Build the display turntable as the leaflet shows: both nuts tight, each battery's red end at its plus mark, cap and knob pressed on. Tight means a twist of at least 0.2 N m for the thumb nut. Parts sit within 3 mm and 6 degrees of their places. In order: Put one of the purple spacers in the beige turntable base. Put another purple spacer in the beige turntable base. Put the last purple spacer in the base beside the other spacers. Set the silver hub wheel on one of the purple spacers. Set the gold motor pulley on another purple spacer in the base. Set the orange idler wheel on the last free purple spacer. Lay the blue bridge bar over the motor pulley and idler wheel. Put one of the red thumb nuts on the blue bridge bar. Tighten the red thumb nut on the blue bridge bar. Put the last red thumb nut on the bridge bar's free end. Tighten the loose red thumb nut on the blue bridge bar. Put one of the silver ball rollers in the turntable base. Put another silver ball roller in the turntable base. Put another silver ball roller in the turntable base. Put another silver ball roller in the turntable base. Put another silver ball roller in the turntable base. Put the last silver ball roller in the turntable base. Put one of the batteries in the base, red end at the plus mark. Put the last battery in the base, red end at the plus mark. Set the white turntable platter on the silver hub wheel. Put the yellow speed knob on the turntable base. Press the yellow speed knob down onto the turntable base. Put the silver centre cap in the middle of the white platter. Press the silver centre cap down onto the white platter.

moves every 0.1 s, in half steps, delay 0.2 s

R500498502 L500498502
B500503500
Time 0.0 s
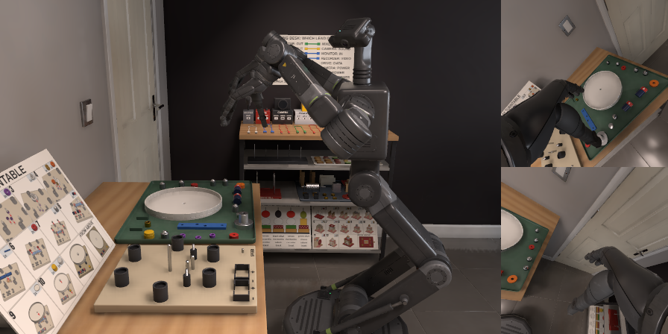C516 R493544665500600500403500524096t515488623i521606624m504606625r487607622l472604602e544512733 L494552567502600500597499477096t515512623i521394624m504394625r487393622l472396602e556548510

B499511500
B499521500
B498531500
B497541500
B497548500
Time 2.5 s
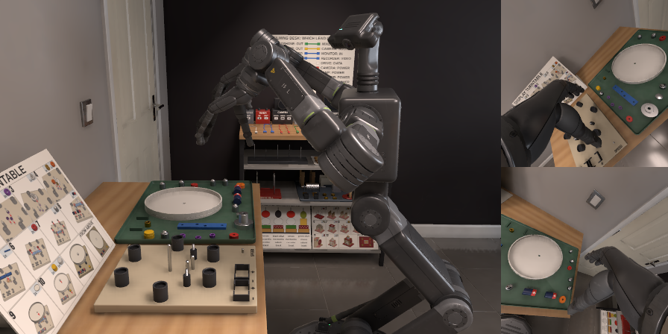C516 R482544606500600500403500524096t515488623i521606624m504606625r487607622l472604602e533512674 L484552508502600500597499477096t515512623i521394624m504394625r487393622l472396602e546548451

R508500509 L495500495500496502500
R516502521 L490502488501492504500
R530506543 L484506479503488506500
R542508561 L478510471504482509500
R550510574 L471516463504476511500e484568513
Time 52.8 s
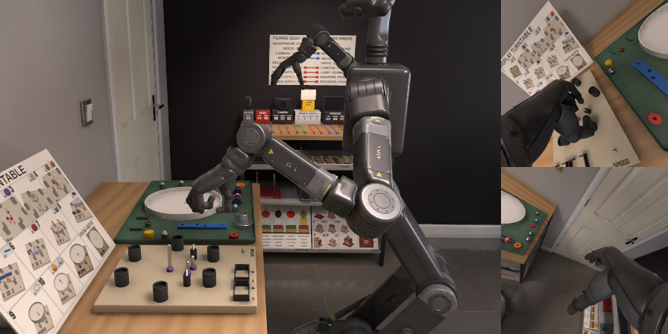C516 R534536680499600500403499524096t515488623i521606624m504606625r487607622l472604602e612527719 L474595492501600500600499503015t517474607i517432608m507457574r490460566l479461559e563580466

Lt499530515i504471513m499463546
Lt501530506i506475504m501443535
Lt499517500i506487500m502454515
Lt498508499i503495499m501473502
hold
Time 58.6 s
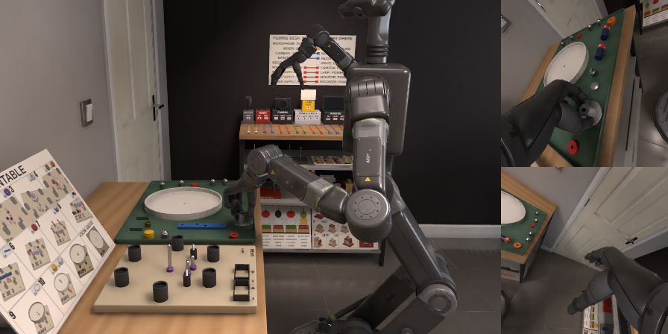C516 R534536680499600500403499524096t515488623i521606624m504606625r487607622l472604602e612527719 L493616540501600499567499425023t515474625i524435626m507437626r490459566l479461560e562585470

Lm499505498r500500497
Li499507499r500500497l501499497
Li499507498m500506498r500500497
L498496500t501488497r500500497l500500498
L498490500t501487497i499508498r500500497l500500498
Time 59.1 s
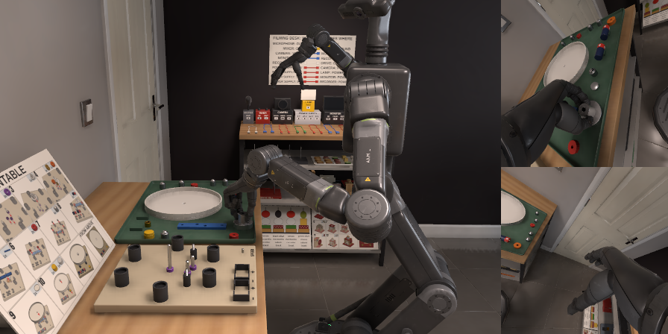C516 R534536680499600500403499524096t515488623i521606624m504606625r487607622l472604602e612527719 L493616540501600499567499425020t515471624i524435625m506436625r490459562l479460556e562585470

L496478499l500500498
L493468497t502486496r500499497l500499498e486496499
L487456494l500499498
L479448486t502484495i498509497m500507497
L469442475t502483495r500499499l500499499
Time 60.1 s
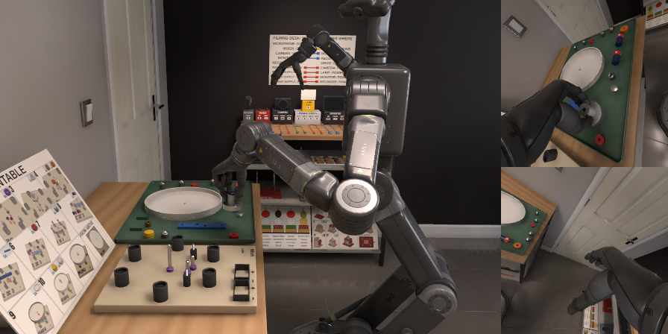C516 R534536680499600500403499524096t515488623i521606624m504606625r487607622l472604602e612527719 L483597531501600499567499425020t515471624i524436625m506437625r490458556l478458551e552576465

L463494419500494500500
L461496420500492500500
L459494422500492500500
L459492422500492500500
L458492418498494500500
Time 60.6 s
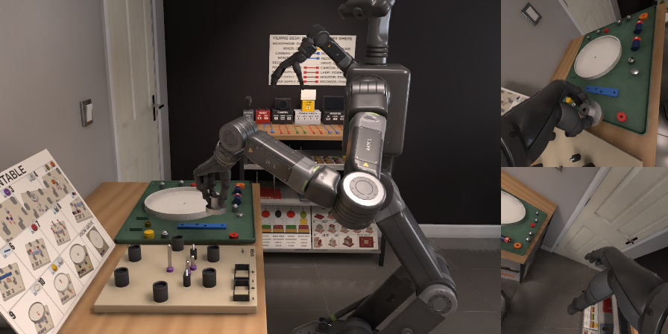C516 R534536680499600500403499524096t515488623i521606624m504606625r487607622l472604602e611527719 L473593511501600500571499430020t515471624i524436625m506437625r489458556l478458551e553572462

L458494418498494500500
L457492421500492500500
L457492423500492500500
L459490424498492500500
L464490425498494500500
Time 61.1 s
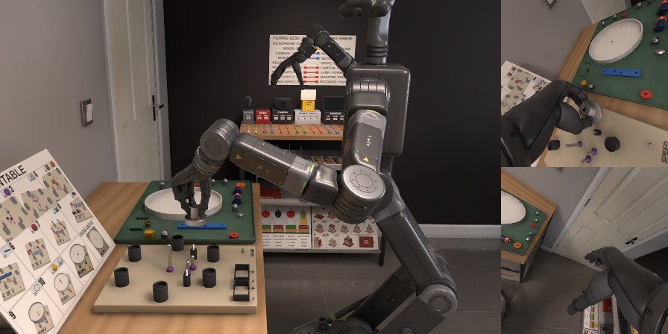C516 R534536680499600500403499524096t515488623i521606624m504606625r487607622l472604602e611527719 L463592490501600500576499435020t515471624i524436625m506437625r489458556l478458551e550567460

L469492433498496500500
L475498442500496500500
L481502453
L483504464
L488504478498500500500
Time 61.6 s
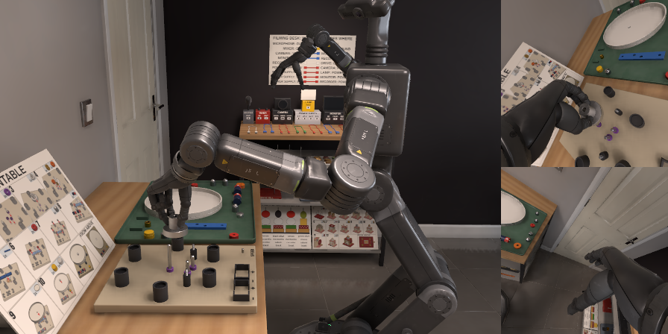C516 R534536680499600500403499524096t515488623i521606624m504606625r487607622l472604602e611527719 L455591472502600500578499438020t515471624i524436625m506437625r489458556l478458551e544562459

L492506489
L497506496
L500506502
hold
hold
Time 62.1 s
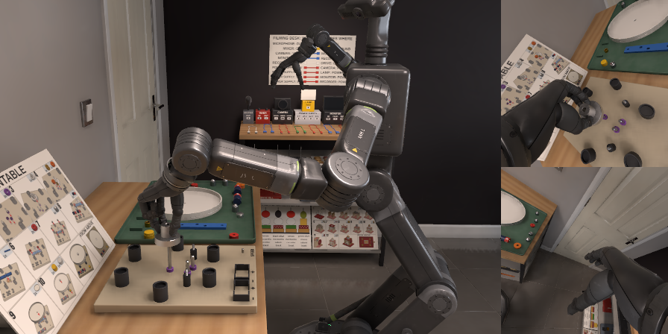C516 R534536680500600501403499524096t515488623i521606624m504606625r487607622l472604602e611527719 L452593467501600500578499438020t515471624i524436625m506437625r489458556l478458551e543562460

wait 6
L501498504502500500500
hold
L500502502504500499500
L498504502506500499500
L498504502
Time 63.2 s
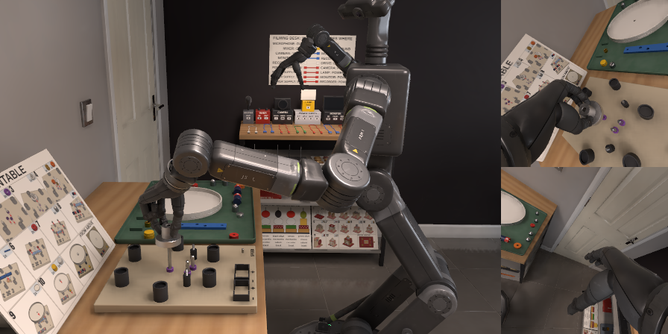C516 R534536680500600500403499524096t515488623i521606624m504606625r487607622l472604602e611527719 L453593468502600501578499438020t515471624i524436625m506437625r489458556l478458551e543563460

L498504502
L500506500
L500508500
L500510502
L500512502i498510497m500506498r500499500
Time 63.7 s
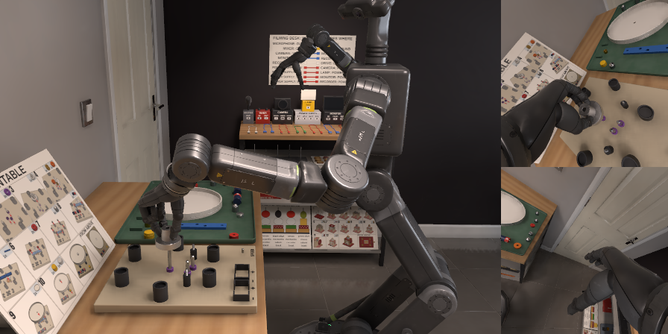C516 R534536680500600500403499524096t515488623i521606624m504606625r487607622l472604602e611527719 L453595468502600503578501438020t515471624i524436625m506437625r489458556l478458551e543564461

L502514502
L502516502
L500516502
L500512500
L498508500
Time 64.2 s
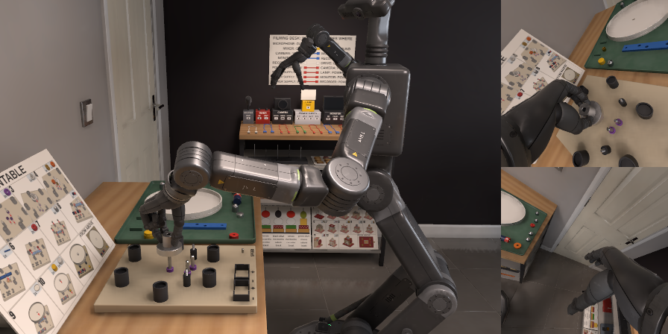C516 R534536680500600500403499524096t515488623i521606624m504606625r487607622l472604602e611527719 L453600468502600503578501438020t515471624i524436625m506437625r490457556l478458551e544566461

L498506502
hold
hold
hold
L500500502
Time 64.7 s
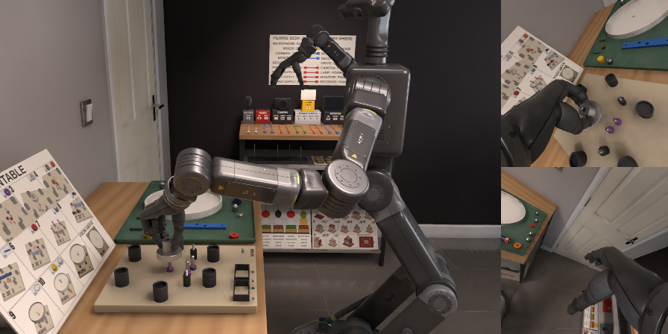C516 R534536680500600501403499524096t515488623i521606624m504606625r487607622l472604602e611527719 L453602468502600503578501438020t515471624i524436625m506437625r490457556l478458551e544566462

L498504502
L498510502500500502500
L498514500
L500518500
L500518500
L498516500
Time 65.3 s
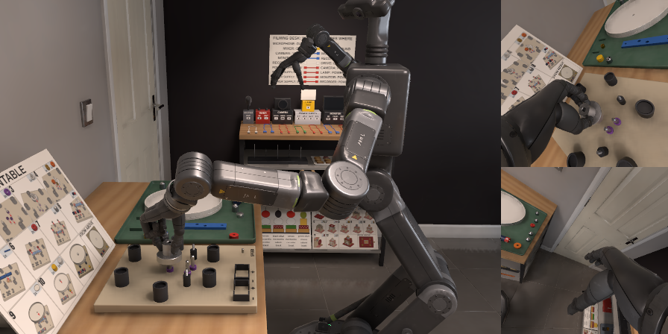C516 R534536680499600500403499524096t515488623i521606624m504606625r487607622l472604602e611527719 L453605468501600504578501438020t515471624i524436625m506437625r490457556l478458551e544568463

L498514502
L498512502
L500512500
L500508500
L500504502
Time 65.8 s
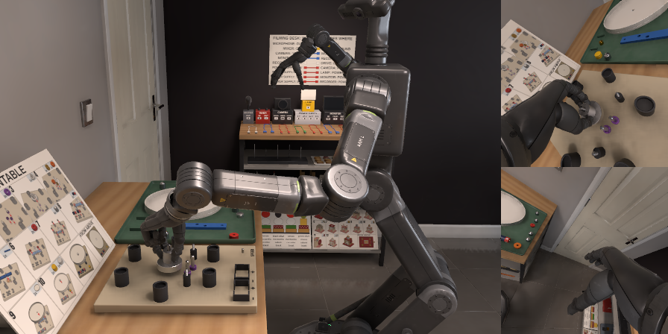C516 R534536680499600500403499524096t515488623i521606624m504606625r487607622l472604602e611527719 L453609468501600504578501438020t515471624i524436625m506437625r490457556l478458551e544570463

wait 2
Lt502488497i499508498m500505499
Lt501496499i500503499m500502499
Lt500501500i500499500m500499500
Lt500501500i500499500
Lt500502500i499498500m500498500
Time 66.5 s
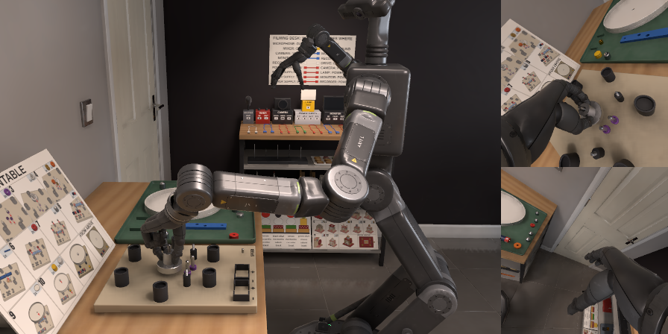C516 R534536680499600500403499524096t515488623i521606624m504606625r487607622l472604602e611527719 L453609468501600504579502438022t515472624i524435625m506436625r490457556l478458551e544570464

Lt500502500i500498500m500497500
Lt500505500i500494500m500494500r500501501l500501501
Lt500507500i500492500m500492500r500500503l500500503
Lr500501504l500501504
Li500497500r500503504l501503504
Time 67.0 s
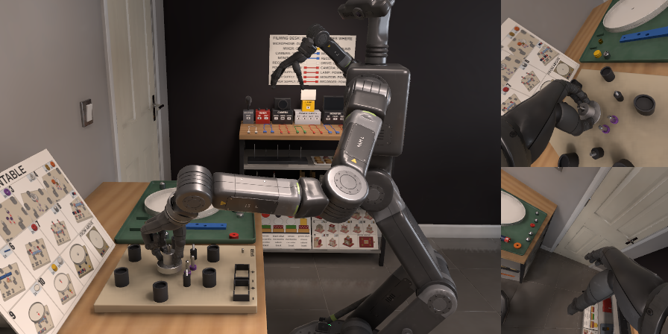C516 R534536680499600500403499524096t515488623i521606624m504606625r487607622l472604602e611527719 L453610468501600504578501438034t515478624i524428625m506429625r490458557l478459552e544570464

Lr500502504l501502505
Lr500502504
Lr500500502
Lr500500502l500500502
hold
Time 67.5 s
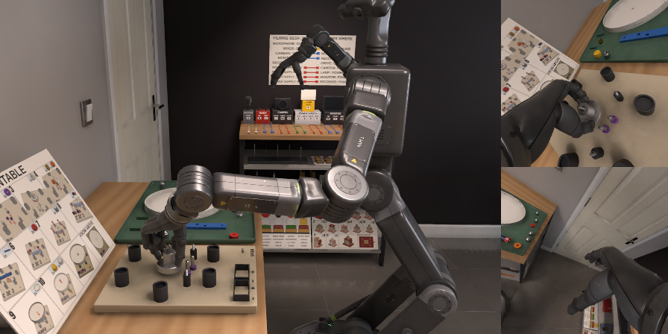C516 R534536680499600500403499524096t515488623i521606624m504606625r487607622l472604602e611527719 L453610468501600504578501438040t515481624i524425625m506426625r490460564l478461559e544570464

Lr500500502
L498500500
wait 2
L500490502
L498478502498500500500
L498464502
L499454504496500499500
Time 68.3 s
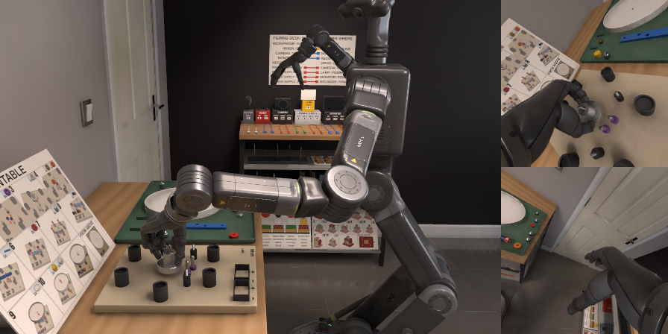C516 R534536680500600500403499524096t515488623i521606624m504606625r487607622l472604602e611527719 L453608468501600503578501438040t515481624i524425625m506426625r490460566l478461560e544569463

L496450513496496499500
L491456526496490499500
L484470544498482500500
L479482561498474500500
L477490571500468500500
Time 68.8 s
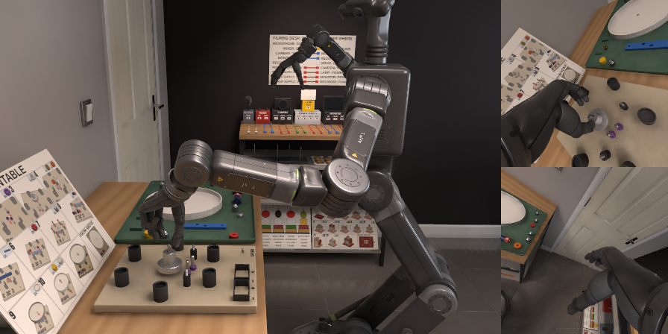C516 R534536680499600501403499524096t515488623i521606624m504606625r487607622l472604602e611527719 L451598473501600500583499444040t515481624i524425625m506426625r490460566l478461560e543566462

L476492578500466500500
L474492578500466500500
L473492576500468500500
L479494561500476500500
L487496539500484500500
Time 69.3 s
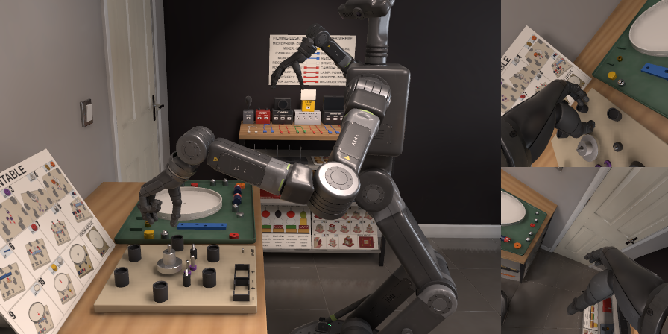C516 R534536680500600501403499524096t515488623i521606624m504606625r487607622l472604602e611527719 L445596492502600500595498470040t515481624i524425625m506426625r490460566l478461560e539569466

L495498517
L499498506
hold
hold
hold
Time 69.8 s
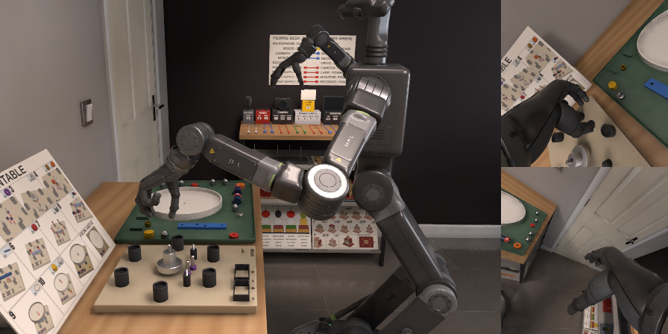C516 R534536680499600500403499524096t515488623i521606624m504606625r487607622l472604602e611527719 L443595497502600500597498477040t515481624i524425625m506426625r490460566l478461560e536571468

Lt501501500i500498500
Lt500507501i498491501m499508497
Lt500518501i495480501m499522480
Lt500526500i495477500m500529461
Lt500523498i494480497m501519457
Lm501506473
Lm501501489
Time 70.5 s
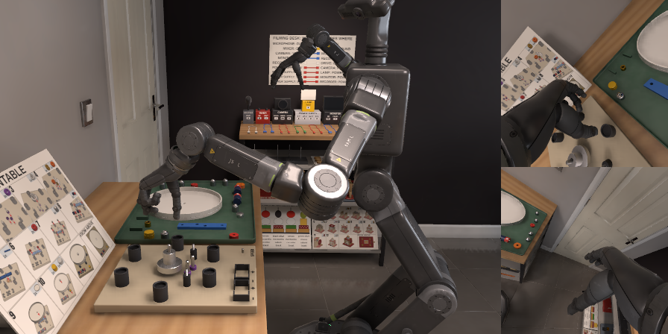C516 R534536680500600500403499524096t515488623i521606624m504606625r487607622l472604602e611527719 L443595497502600500597498476060t515503625i519401626m505454594r490460566l478461560e536571468

Lm500500497
hold
Lm500500499
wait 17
L494502513500494500500t500493501i499503501
L487506527500490500500t500488501i499509501
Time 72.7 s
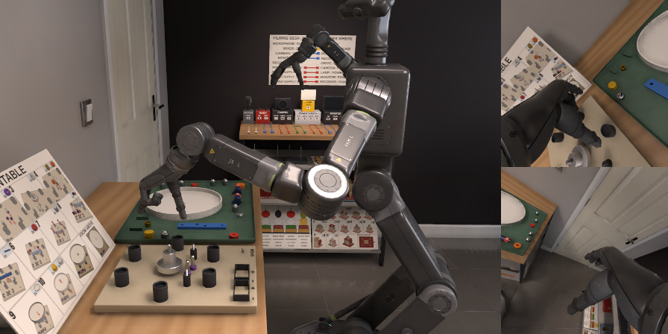C516 R534536680500600500403499524096t515488623i521606624m504606625r487607622l472604602e611527719 L443595497502600500597498476070t515512623i516396624m506456574r490460566l478461560e536571468

L476510547500484500500t500486501i499512501
L467516565500476500500t500488500i500511500
L460516579500472500500t500488500i500510500
L459512585500470500500t500487500i500510500
L459512585500468502500t500487500i500511500
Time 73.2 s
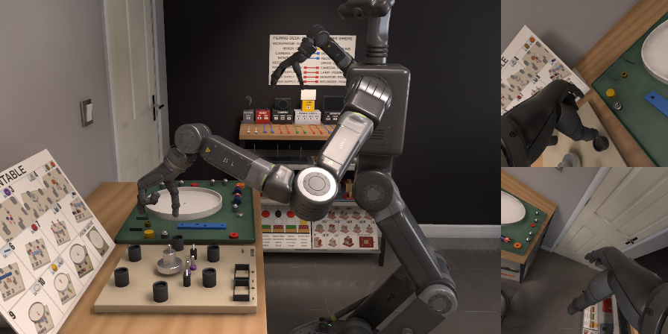C516 R534536680500600501403499524096t515488623i521606624m504606625r487607622l472604602e611527719 L438598508502600501600498491046t515495624i515410626m506456574r490460566l478461560e528576478

L462516578500470502500t500490500i500510500
L465522574498474500500t500502500i500501500
L467526565498480500500t501496499i501506499m500500499r500499499l501500499
L473534554500488500500t501500500i500504500m499500500r500499500l501500500
L481538540500494502500t500496500i500506500m500500501
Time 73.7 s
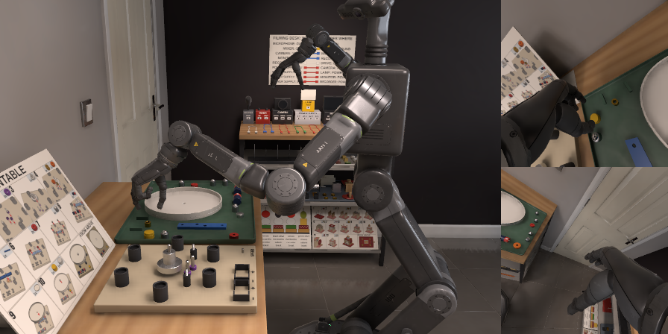C516 R534536680500600500403499524096t515488623i521606624m504606625r487607622l472604602e611527719 L428603529502600501599498516028t515483625i515422626m506456574r490460566l478461560e516580498

L487538529t500497500i500503500m500500501
L490532520t500489498i501510498m500500498r500500498l500500498
L494524511t500499500i500502500m500500499r500501500l500500499
L499520506i499498500m500500501r500500501l500501500
L502514502i499496501m500500501l500500501
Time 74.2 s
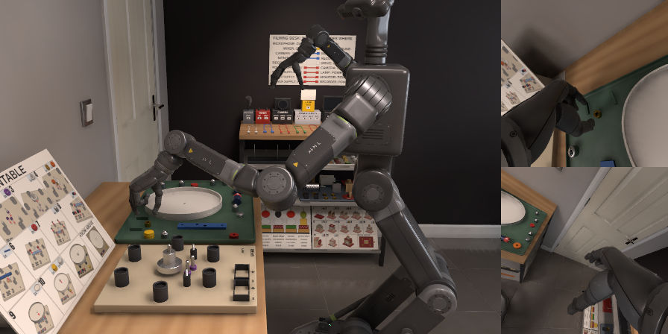C516 R534536681500600500403499524096t515488623i521606624m504606625r487607622l472604602e611527719 L423612538501600501598499520014t515474623i516433625m506457573r490460565l479461559e514582506

L502508500
hold
L500500498
hold
hold
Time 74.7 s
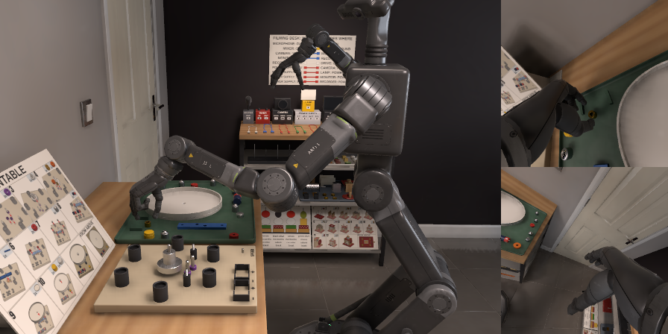C516 R534536681500600500403499524096t515488623i521606624m504606625r487607622l472604602e611527719 L423615539501600501598499520020t515478624i515429626m506457574r490460566l479461560e515583506

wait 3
L501500496
hold
hold
L502498498
hold
hold
L502502500
L504506501
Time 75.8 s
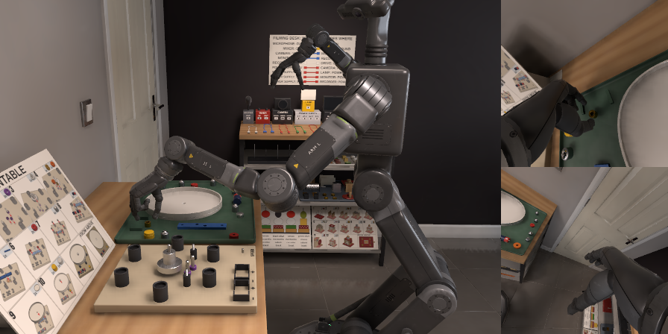C516 R534536681500600500403499524096t515488623i521606624m504606625r487607622l472604602e611527719 L423615538501600501598499520020t515478624i515429626m506457574r490460566l479461560e515583506

L504512501
L504514499
L504516499
L502514502
L500510502
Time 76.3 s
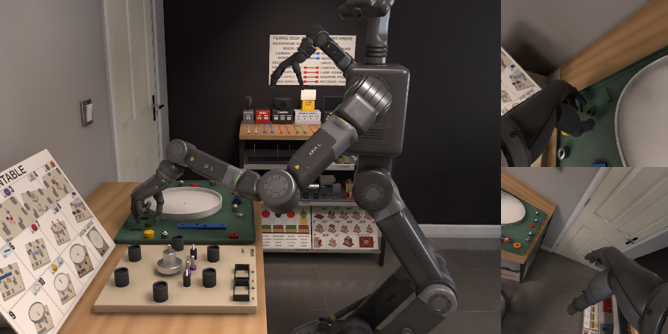C516 R534536681500600500403499524096t515488623i521606624m504606625r487607622l472604602e611527719 L424618538501600501598499520020t515478624i515429626m506457574r490460566l479461560e516584506

L498506500
hold
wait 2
Lt500495500i500506500
hold
Lt500495500i500507500
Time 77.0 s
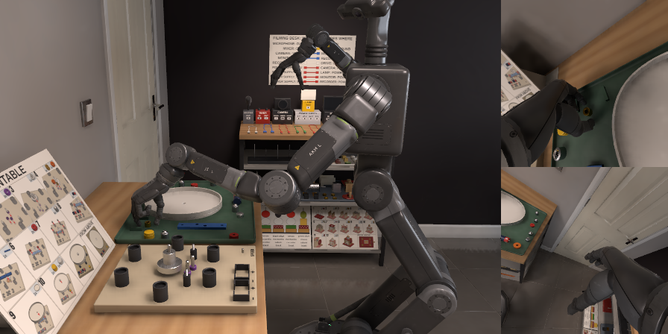C516 R534536681500600500403499524096t515488623i521606624m504606625r487607622l472604602e611527719 L424620539501600501598499520020t515478624i515429626m506457574r490460566l479461560e516585506

Lt500496500i501507500
Lt500496500i501507500
Lt500496500i501507500
Lt499496500i500507500
Lt500497499i500505498r500500499
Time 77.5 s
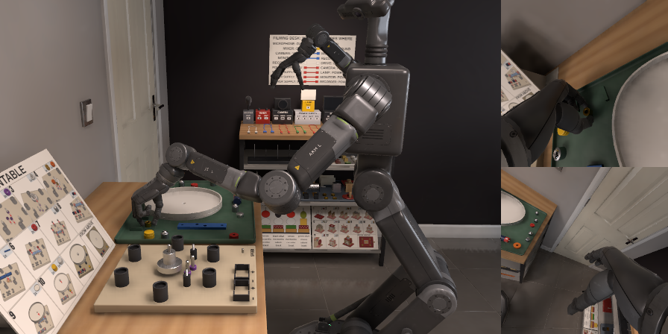C516 R534536681500600500403499524096t515488623i521606624m504606625r487607622l472604602e611527719 L424620539501600501598499520007t515470624i516440626m506457574r490460566l479461560e516585506

Lt500493497i501508496m500500498r500500498l500500498
Lt501488496i502511495m500500497r500500497
Lm500500497r500500497l501500497
Lm500500497r500500497
Lm500500497r500500497l501499498
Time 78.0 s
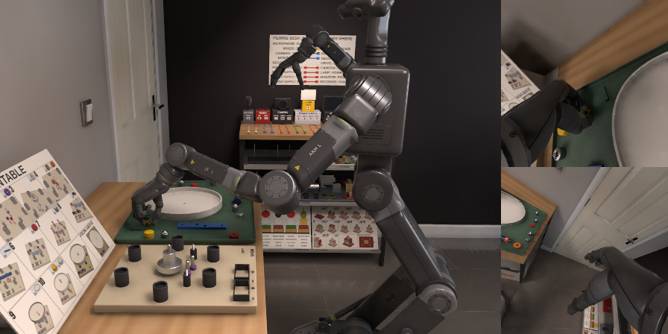C516 R534536681500600500403499524096t515488623i521606624m504606625r487607622l472604602e611527719 L424620539501600501598499520005t515470624i516442625m506456572r490460564l479461558e516585506

Lm500500497r500500497l500500498
hold
Lm500500497r500499497l500500498
L500494498
L502490498t502488497m500500497r500499497l500499498
L500482498
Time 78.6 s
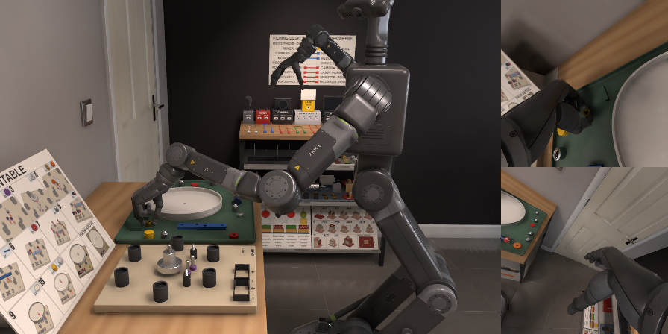C516 R534536681500600500403499524096t515488623i521606624m504606625r487607622l472604602e611527719 L424620539501600501598499520006t515470624i516442625m506456567r490459559l479460554e516585506

L502476498m500499497r500499498l500499498
L503466493
L510458488500498500500
L519450480500496500500
L530444474500494498500
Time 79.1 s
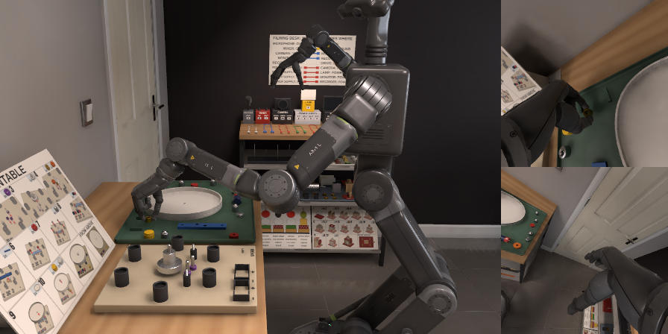C516 R534536681500600500403500524096t515488623i521606624m504606625r487607622l472604602e611527719 L425614538501600501598499520006t516470624i516442625m506455563r490458556l478459551e516583505

L538442462500492498500
L544442451500490500500
L549458438500490500500
L554474429502488498500
L555490425502486498500
